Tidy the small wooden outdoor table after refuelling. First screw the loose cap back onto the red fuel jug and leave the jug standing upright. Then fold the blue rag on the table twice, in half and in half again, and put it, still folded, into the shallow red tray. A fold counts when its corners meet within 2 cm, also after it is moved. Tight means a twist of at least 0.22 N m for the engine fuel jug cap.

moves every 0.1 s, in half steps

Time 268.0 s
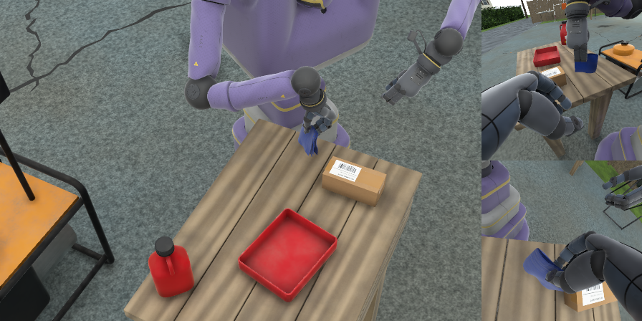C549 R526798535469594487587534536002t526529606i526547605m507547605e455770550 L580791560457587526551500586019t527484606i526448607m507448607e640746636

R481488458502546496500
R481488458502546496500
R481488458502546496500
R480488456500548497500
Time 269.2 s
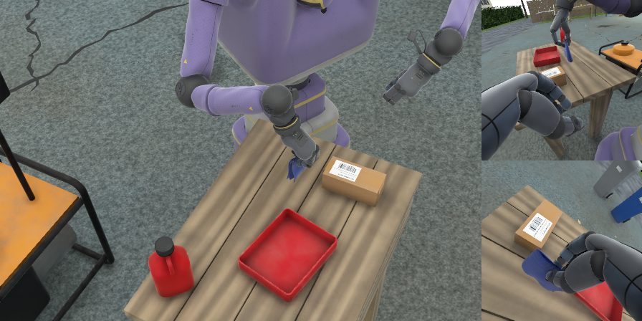C549 R515793507481596520575527440002t525530606i526547605m507547605e449770552 L580791560457587526551500586019t527484606i526448607m507448607e640746636

R488494462499548499500
R489496461499548499500
R491496463499546499500
R491496463499546499500
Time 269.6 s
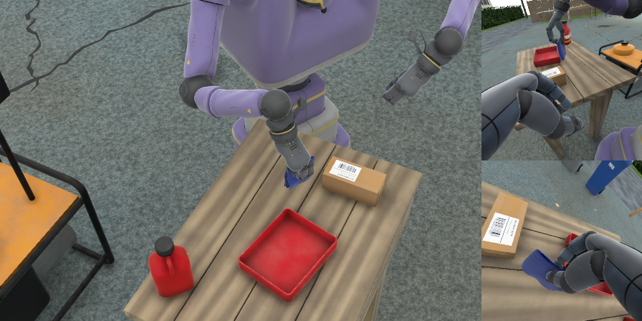C549 R513792498491596525549526417002t525530606i526547605m507547605e452771551 L580791560457587526551500586019t527484606i526448607m507448607e640746636

R492498461499548499500
R492498461500548497500
R492496461500546497500
R492496464499546499500
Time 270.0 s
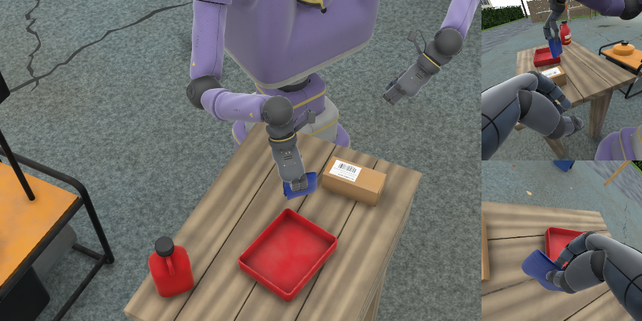C549 R512793489502596526516526405002t525530606i526547605m507547605e457771550 L580791560457587526551500586019t527484606i526448607m507448607e640746636

R492496464499548499500
R494498463499548499500
R492498461499548499500
R492498464500546500500
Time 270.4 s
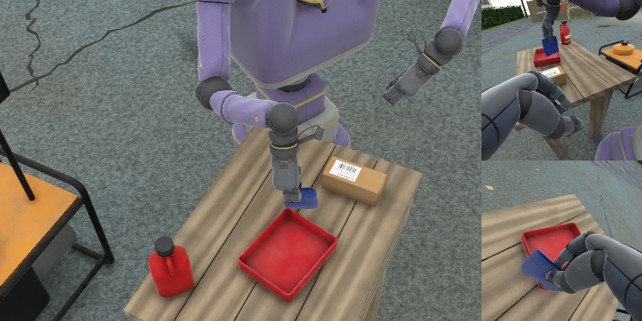C549 R511793480512596523481525405002t525530606i526547605m507547605e463770548 L580791560457587526551500586019t527484606i526448607m507448607e640746636

R493496466500544500500
R493496466499544499500
R493498471499538499500
R494498478499530499500
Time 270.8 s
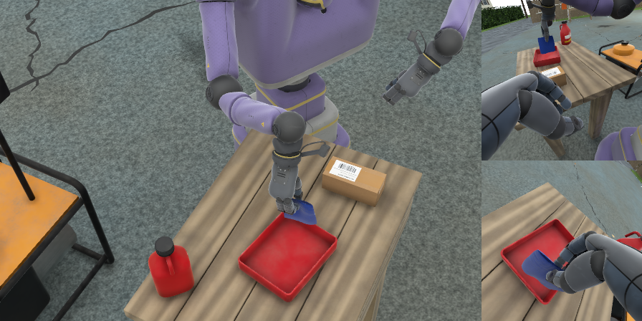C549 R510793473519596518454525415002t525530606i526547605m507547605e470768545 L580791560457587526551500586019t527484606i526448607m507448607e640746636

R497496484499522499500
R496496490500516500500
R499498496500508500500
hold
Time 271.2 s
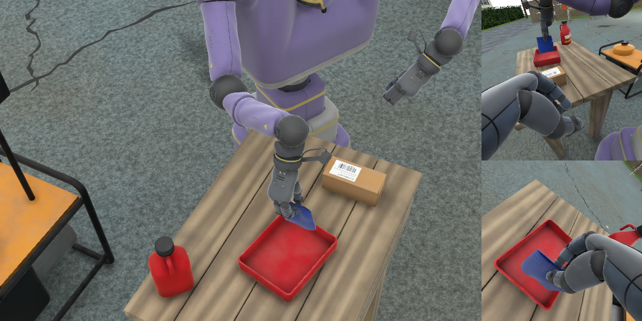C549 R509793471521596516445525420002t525530606i526547605m507547605e473766544 L580791560457587526551500586019t527484606i526448607m507448607e640746636

hold
R500496503500500500500
hold
hold
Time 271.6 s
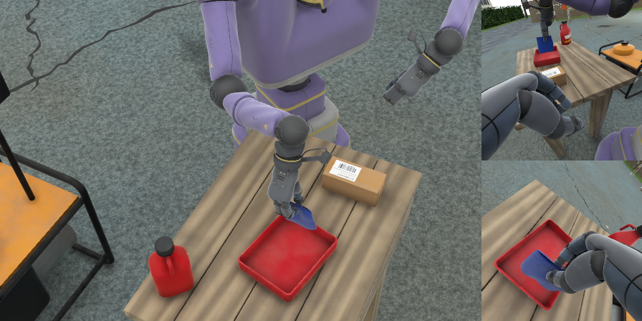C549 R510793471521596516445526420002t525530606i526547605m507547605e473766544 L580791560457587526551500586019t527484606i526448607m507448607e640746636

hold
hold
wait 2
R505514506504502499500
R511532509509504498500
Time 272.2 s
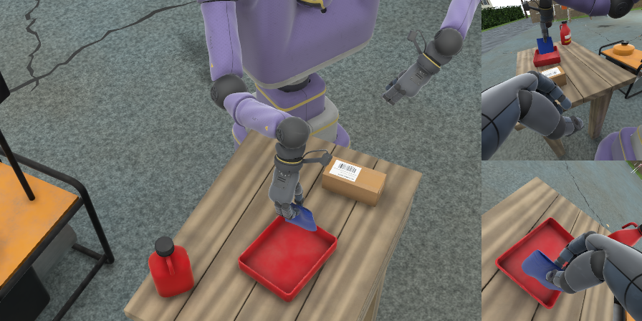C549 R510795471522596518445528421002t525530606i526547605m507547605e474766544 L580791560457587526551500586019t527484606i526448607m507448607e640746636

R511544509510504499500
R505548506509502498500
R500542500507502499500
R492532494506504500500
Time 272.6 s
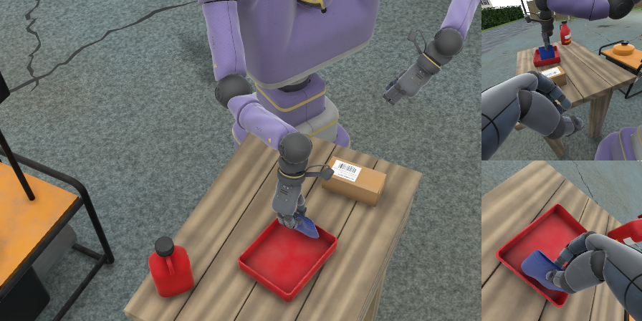C549 R511805472523594524443533425002t525530606i526547605m507547605e476767545 L580791560457587526551500586019t527484606i526448607m507448607e640746636

R484522482503502500500
R476518473
R469516466500500500500
R467518460
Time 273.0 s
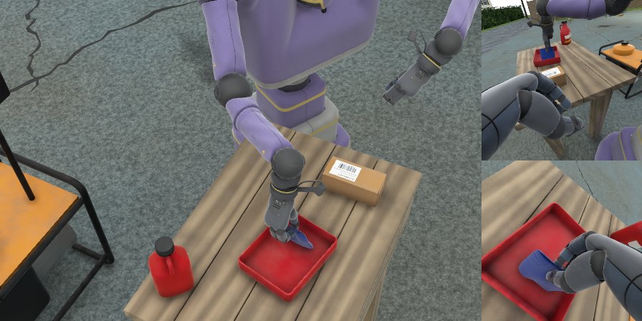C549 R506810465523594525443534425002t525530606i526547605m507547605e476763542 L580791560457587526551500586019t527484606i526448607m507448607e640746636

R467520460499500501500
R470524463497500503500
R475528469494500502500
R479528476494500502500
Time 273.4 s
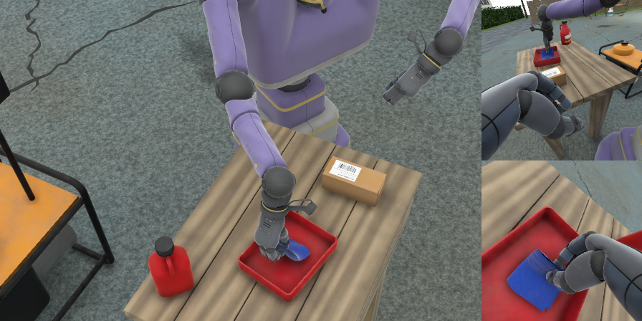C549 R500817457522595523442532425002t525530606i526547605m507547605e478757536 L580791560457587526551500586019t527484606i526448607m507448607e640746636

R484524485496500504500
R489518491
R496508498497500500500
hold
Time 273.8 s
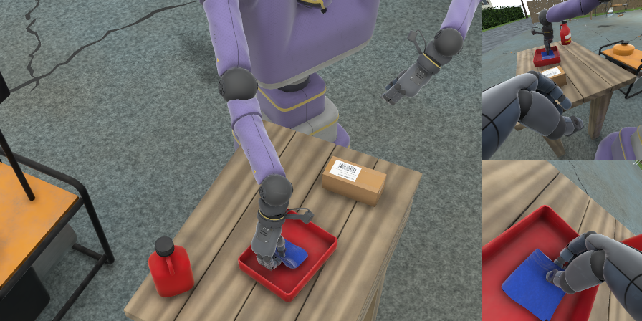C549 R498820454521595521442530424002t525530606i526547606m507547606e480752534 L580791560457587526551500586019t527484606i526448607m507448607e640746636

hold
R498498504
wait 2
Rt501496500i500507501m500507501
Rt502486500i500508500m500508500
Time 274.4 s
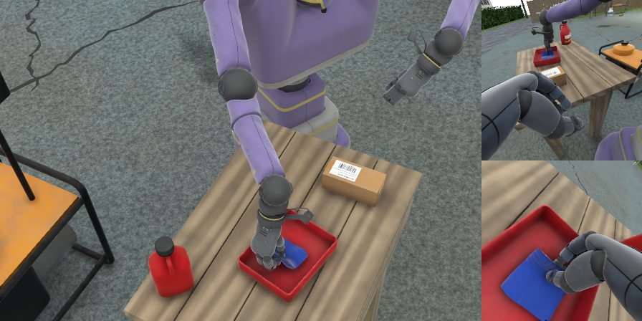C549 R498820454521595521442529424003t525530606i526548606m507548606e480752534 L580791560457587526551500586019t527484606i526448607m507448607e640746636

Ri500508500m500508500
Ri500509500m500509500
Ri500508501m500508501
hold
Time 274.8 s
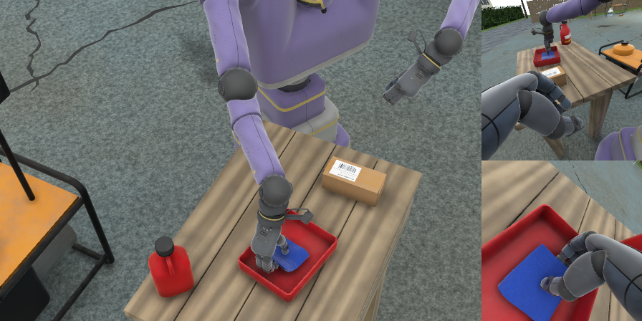C549 R498820454521595521442529424027t527517606i526559606m507559606e480753534 L580791560457587526551500586019t527484606i526448607m507448607e640746636

hold
hold
Ri500501500m500501500
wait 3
Ri500501499
Rm500501499
R498494507i500500499m500500499
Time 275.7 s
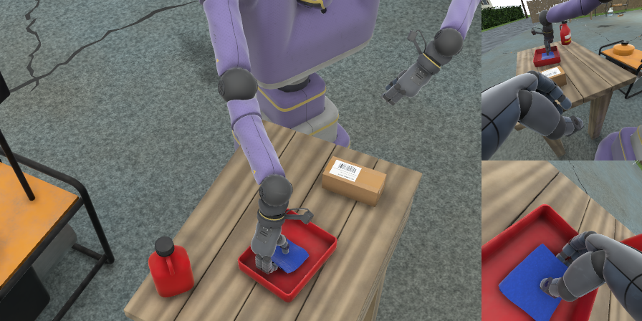C549 R498820454521596521442529424031t527516606i526563606m507563606e480752534 L580791560457587526551500586019t527484606i526448607m507448607e640746636

Ri500499500m500499500
Ri500499501m500499501
hold
hold
hold
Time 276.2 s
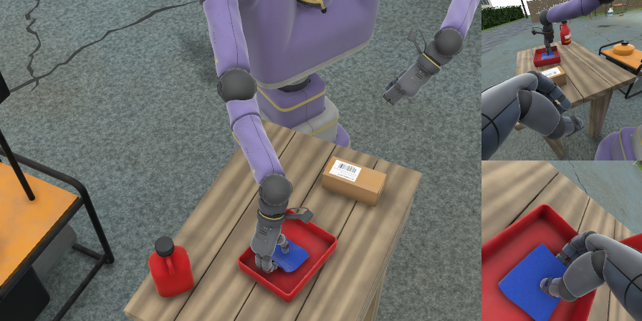C549 R498820454521596521442529424031t527516606i526562607m507562607e479753534 L580791560457587526551500586019t527484606i526448607m507448607e640746636

R496492501493500507500
R494486500485500513500
R493476498479500516500
R492462497479500516500
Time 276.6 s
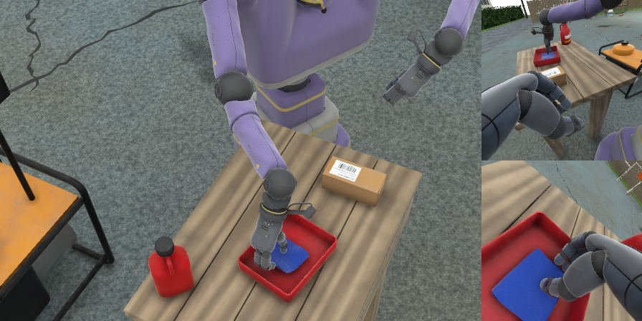C549 R496817453511599510440515421031t527516606i526562607m507562607e477758537 L580791560457587526551500586019t527484606i526448607m507448607e640746636

R494444502481498514500
R497430508484496512500
R496418514488492511500
R497414521494488508500
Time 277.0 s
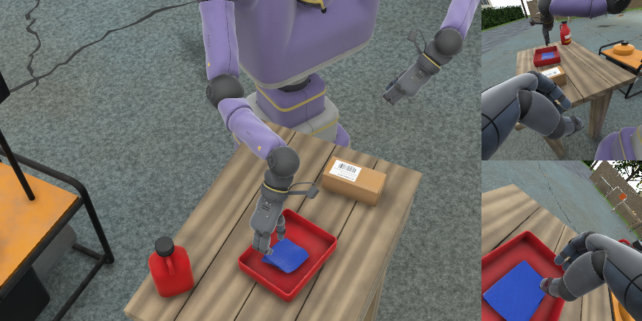C549 R496801455502600499443501418031t527516606i526562607m507562607e471763541 L580791560457587526551500586019t527484606i526448607m507448607e640746636

R497422527498486507500
R496432528501486504500
R494450524501488501500
R496470520501492501500
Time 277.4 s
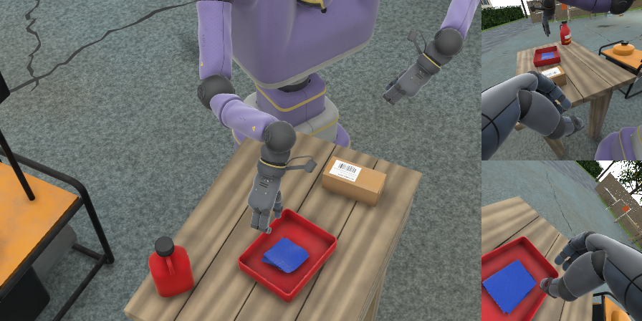C549 R495789460500600500451500413031t527516606i526562607m507562607e465764542 L580791560457587526551500586019t527484606i526448607m507448607e640746636

R499484511501496501500
R500492503500498500500
hold
hold
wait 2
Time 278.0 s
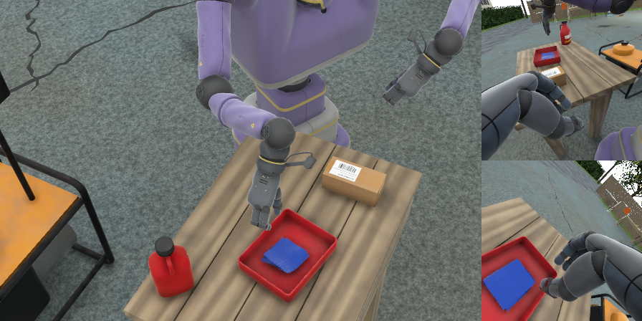C549 R495788460499600500452500412031t527516606i526562607m507562607e464764542 L580791560457587526551500586019t527484606i526448607m507448607e640746636

hold
R500498500
hold
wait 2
R503510503501504499500
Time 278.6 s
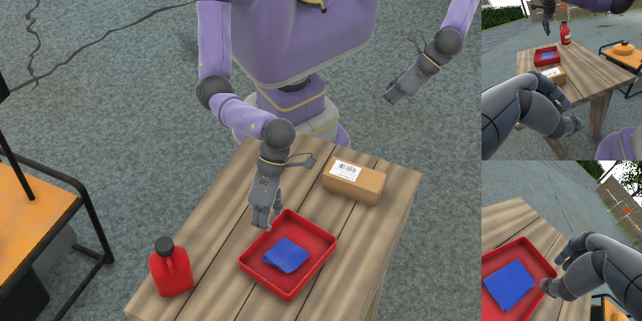C549 R495788460499600500452500412031t527516606i526562607m507562607e465764542 L580791560457587526551500586019t527484606i526448607m507448607e640746636

R506528500504508496500
R507546499506510495500e517498498
R510556499506512495500e521498497
R511560501507514496500
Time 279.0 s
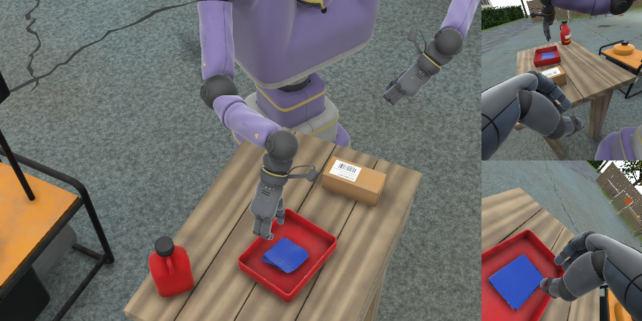C549 R496798459503600504446505416031t527516606i526562607m507562607e468764542 L580791560457587526551500586019t527484606i526448607m507448607e640746636

R511558501507514496500
R510550499506512495500
R507538499504510496500
R504528502503508497500
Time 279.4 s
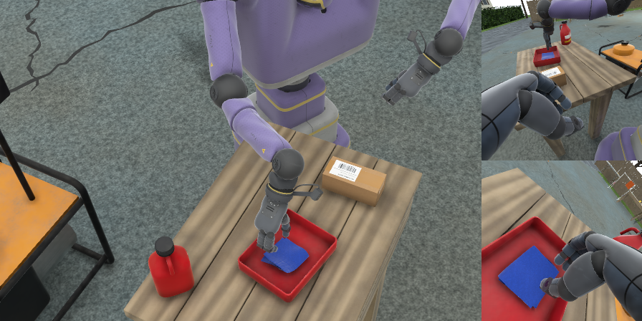C549 R499810459507599509439511422031t527516606i526562607m507562607e474764542 L580791560457587526551500586019t527484606i526448607m507448607e640746636

R501518501501504499500
R500520500503502497500
R499524499
R496522498501500499500
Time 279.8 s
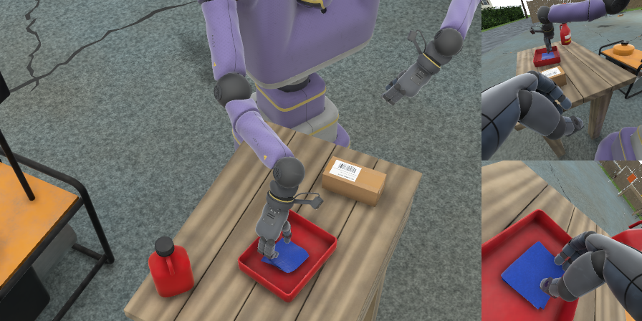C549 R499815459508599511437513424031t527516606i526562607m507562607e476762541 L580791560457587526551500586019t527484606i526448607m507448607e640746636

R493518498
R495514497
R495512497
hold
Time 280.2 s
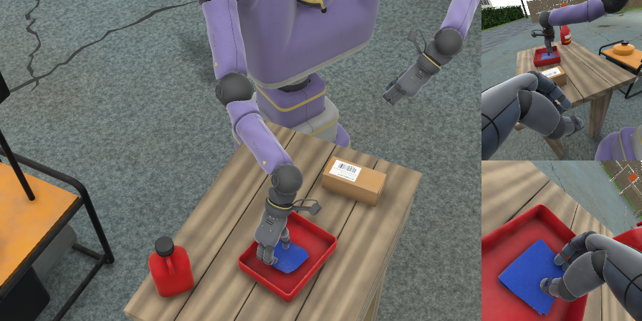C549 R498819457509599511437514424031t527516606i526562607m507562607e477761540 L580791560457587526551500586019t527484606i526448607m507448607e640746636

hold
hold
hold
hold
R497498500
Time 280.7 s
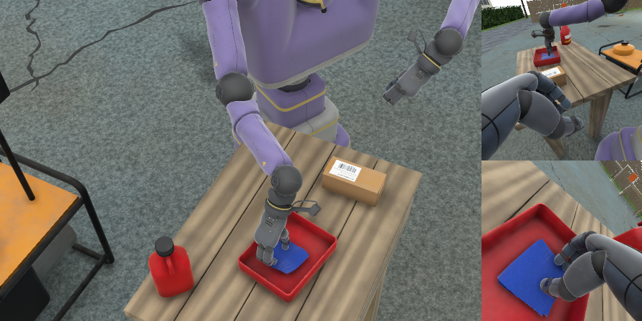C549 R498820457509599511437514424031t527516606i526562607m507562607e477761540 L580791560457587526551500586019t527484606i526448607m507448607e640746636

R496498498
R496492498
R494484500
R497474503499500501500
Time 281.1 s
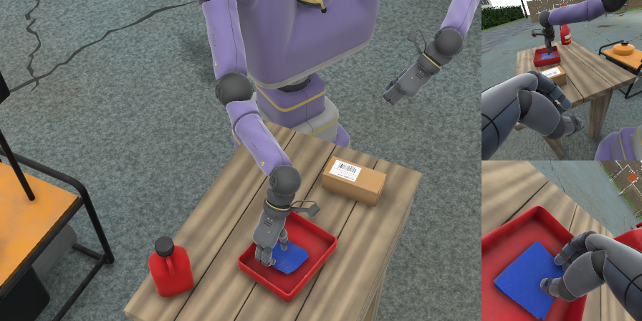C549 R497818456508599511437514424031t527516606i526562607m507562607e477761539 L580791560457587526551500586019t527484606i526448607m507448607e640746636

R500464506496498504500
R498446510493496507500
R495432512491492505500
R493422517491486505500
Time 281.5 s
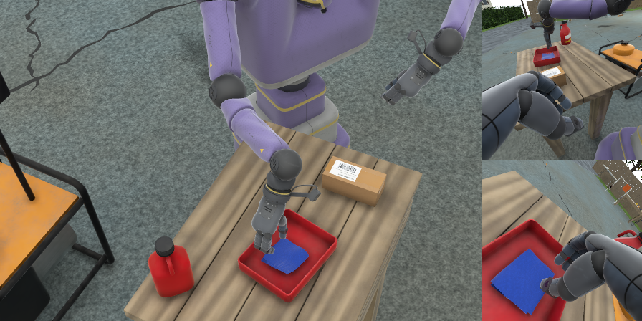C549 R497806458504600505440507420031t527516606i526562607m507562607e473764542 L580791560457587526551500586019t527484606i526448607m507448607e640746636

R492420521490480506500
R492426524491480505500
R490434522494482505500e462500502
R492444518496484504500
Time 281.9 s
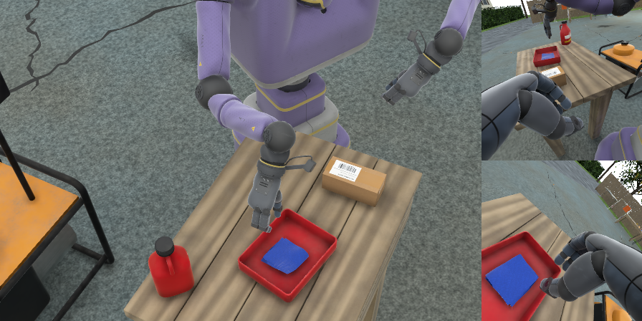C549 R495791462499600499453499412031t527516606i526562607m507562607e464766544 L580791560457587526551500586019t527484606i526448607m507448607e640746636

R495454515494486502500
R495466512496490501500
R495476510499494501500
hold
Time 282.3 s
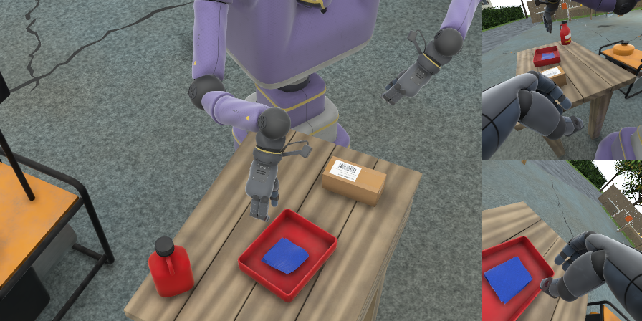C549 R494785464498600497459497409031t527516606i526562607m507562607e459766544 L580791560457587526551500586019t527484606i526448607m507448607e640746636

R500494503
hold
hold
R495490515496494501500t489496500i500507500m500507500 Lt489497499i500490500m500490500
R491482529491488502500t489484500i500519500m500517500 Lt489509499i500480500m500481500
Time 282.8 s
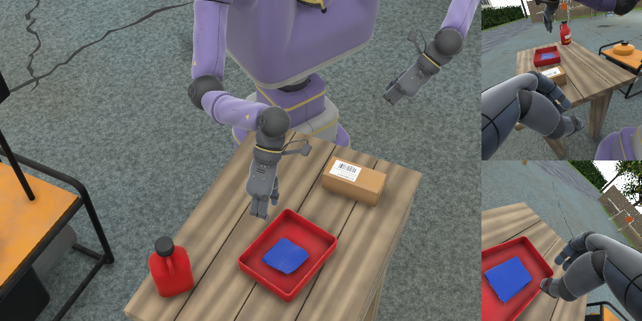C549 R494784465498600496460496408032t526515606i526563607m507563607e458766545 L580791559457587526551500586020t526483606i526447607m507447607e640746636

R485474543490482504500t491478500i500525500m500524500 Lt491521500i500472501m500473501
R484470552487478504500m500519499 Lt497523500i500472500m500472500
R486472550487478504500t499489499i500511499m500511499
R488476540490482504500 Lt500507499
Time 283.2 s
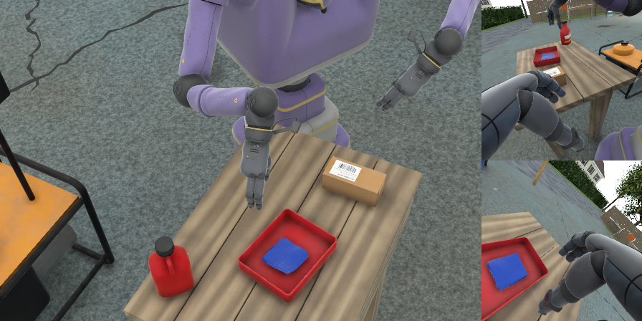C549 R491778475497599486475486404076t517494606i526586607m507586607e447769551 L580791560457587526551500586072t517504606i526416607m507416607e640746636

R491482529494486502500 Lt500503499
R495486521496492501500
R497490511499496501500
hold
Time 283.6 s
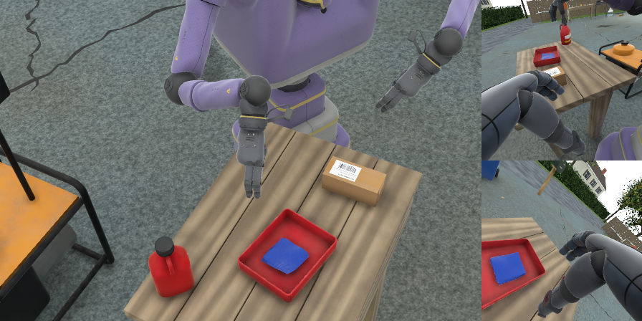C549 R489776479497598483482482403079t517493605i526587606m507587606e442769554 L580791560457587526551500586078t517507605i526413607m507413607e640746636

R500498503
hold
hold
hold
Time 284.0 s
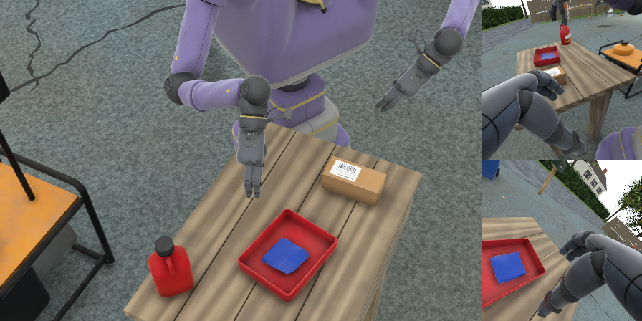C549 R489776479496598483482483403079t517493605i526587606m507587606e442769554 L580791560457587526551500586079t517507605i526413607m507413607e640746635

hold
hold
hold
hold
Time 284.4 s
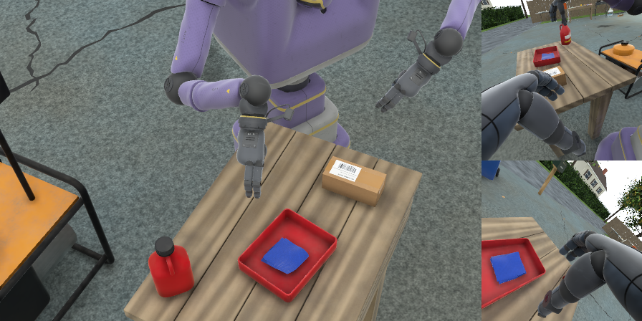C549 R489776479496599483482483403079t517493605i526587606m507587606e442769554 L580791560457587526551500586079t517507605i526413607m507413607e640746635

done
